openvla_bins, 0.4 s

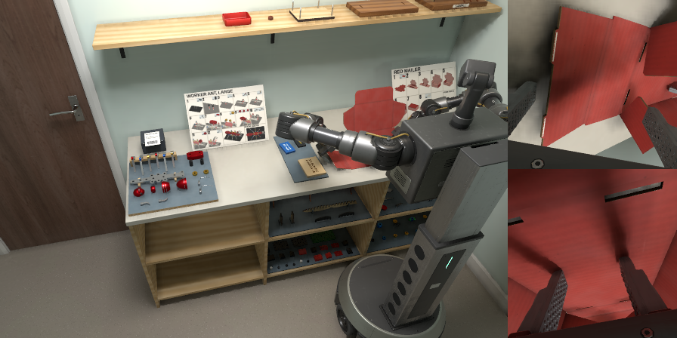R 711 -99 1950, -56 70 44, 24 64 -73, 55. L 422 -78 1869, 61 49 63, 76 -59 -28, 110. Base. Camera 2037, 0 -75 -66

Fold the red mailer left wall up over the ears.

128 128 128 128 128 128 127 130 126 127 137 152 100 255 128 128 128
